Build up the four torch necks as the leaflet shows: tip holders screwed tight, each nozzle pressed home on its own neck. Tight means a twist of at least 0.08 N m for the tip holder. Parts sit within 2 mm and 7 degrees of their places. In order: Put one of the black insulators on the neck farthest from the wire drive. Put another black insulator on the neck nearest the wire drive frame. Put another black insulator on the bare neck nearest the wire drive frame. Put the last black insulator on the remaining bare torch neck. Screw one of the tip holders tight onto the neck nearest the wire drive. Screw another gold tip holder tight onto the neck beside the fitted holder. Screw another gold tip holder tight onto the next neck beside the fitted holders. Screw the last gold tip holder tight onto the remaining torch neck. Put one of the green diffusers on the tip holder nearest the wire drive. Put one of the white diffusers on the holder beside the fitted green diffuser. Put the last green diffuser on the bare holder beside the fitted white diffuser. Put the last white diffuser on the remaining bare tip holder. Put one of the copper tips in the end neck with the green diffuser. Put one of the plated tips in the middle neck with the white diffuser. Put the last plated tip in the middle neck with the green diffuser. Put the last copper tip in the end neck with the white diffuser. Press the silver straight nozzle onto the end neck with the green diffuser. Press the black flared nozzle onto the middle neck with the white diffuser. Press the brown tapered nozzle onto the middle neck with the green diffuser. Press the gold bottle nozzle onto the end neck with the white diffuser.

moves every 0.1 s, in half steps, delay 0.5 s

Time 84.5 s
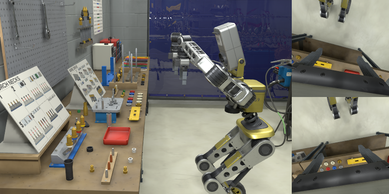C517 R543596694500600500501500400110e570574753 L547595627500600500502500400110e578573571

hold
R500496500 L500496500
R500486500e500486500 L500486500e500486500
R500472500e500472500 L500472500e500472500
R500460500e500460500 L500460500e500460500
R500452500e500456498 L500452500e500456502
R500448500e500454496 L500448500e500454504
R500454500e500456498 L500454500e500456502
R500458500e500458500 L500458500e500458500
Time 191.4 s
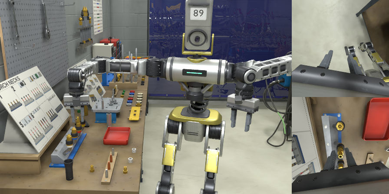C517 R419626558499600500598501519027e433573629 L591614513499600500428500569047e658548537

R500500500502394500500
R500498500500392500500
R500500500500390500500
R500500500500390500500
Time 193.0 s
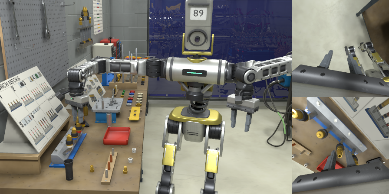C517 R418626558500600499409500541027e433573629 L591614513499600500428500569047e658548537

R500500502500392500500
R500500500500390500500
R500500500500390500500
R500500500500390500500
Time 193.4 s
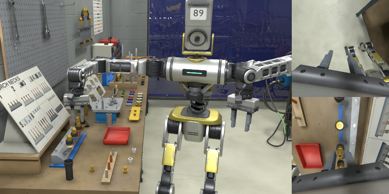C517 R419626558500600499408500462027e433573629 L591614513499600500428500569047e658548537

R500500500500390500500
R500498500500390500500e500494500
R500500500500390500500
R500502500500398500500
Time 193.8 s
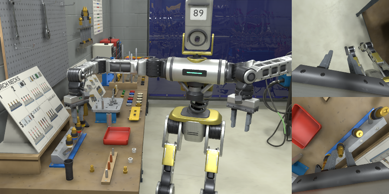C517 R419626558501600500463500407027e433574629 L591614513499600500428500569047e658548537

R500502500500436500500
R500498500500476500500
R500498500
R500500500500500500473
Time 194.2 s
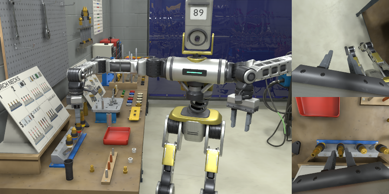C517 R419626558501600500542500409027e433573629 L591614513499600500428500569047e658547537

hold
R500500500
hold
R498500502500508500500
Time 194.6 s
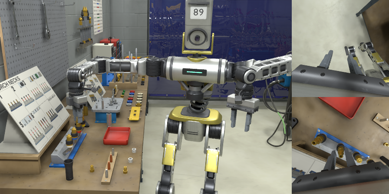C517 R419626558501600500566500425027e433573629 L591614513499600500428500569047e658548537

R498500502500546500500
R498500502500586500500
R498500502500606500500
R498500502500610500500
